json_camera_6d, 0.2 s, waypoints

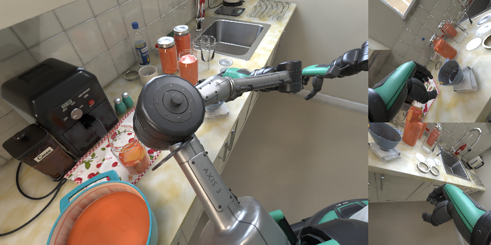R 442 -110 672, 7 66 75, -45 -65 61, 33, tips 15 23 125, 21 70 126, 4 70 125, -13 71 122, -28 73 109. L 133 -99 613, -36 50 78, 55 80 -26, 32, tips 15 -23 124, 21 -70 126, 4 -70 125, -12 -71 122, -28 -73 110. Camera 576, -7 -65 -76
{"right": {"position": [0.442, -0.110, 0.672], "rotation": [-0.892, 0.381, -0.245, -0.447, -0.653, 0.612], "gripper": 0.033, "thumb": [0.015, 0.023, 0.125], "index": [0.021, 0.070, 0.126], "middle": [0.004, 0.070, 0.125], "ring": [-0.013, 0.071, 0.122], "little": [-0.028, 0.073, 0.109]}, "left": {"position": [0.133, -0.099, 0.613], "rotation": [0.753, -0.336, 0.565, 0.547, 0.797, -0.256], "gripper": 0.032, "thumb": [0.015, -0.023, 0.124], "index": [0.021, -0.070, 0.126], "middle": [0.004, -0.070, 0.125], "ring": [-0.012, -0.071, 0.122], "little": [-0.028, -0.073, 0.110]}}

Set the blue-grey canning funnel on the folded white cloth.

{"done": true}
